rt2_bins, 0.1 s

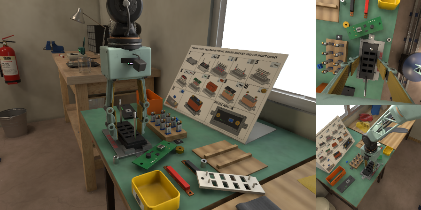R 818 -192 42, 0 0 -100, -100 0 0, 72. Camera 620 -736 325, 46 82 -34, 88 -48 2

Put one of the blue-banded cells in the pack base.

0 128 128 131 128 128 128 150
